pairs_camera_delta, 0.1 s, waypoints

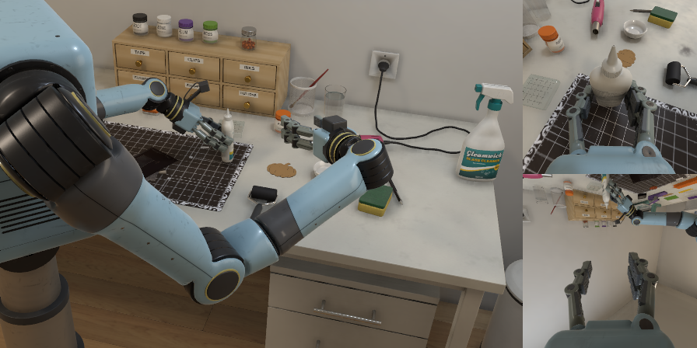R 79 -99 1231, -44 -36 82, -90 21 -39, 60. L -94 -94 1656, 79 46 40, 10 55 -83, 53. Camera 906, 4 -84 -55

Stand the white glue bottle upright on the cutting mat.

R: position x=+0 y=+0 z=+0 rotation rx=+0.0 ry=-0.3 rz=+0.0 | L: position x=+0 y=+0 z=+0 rotation rx=+0.1 ry=+0.0 rz=+0.1 grip=-8
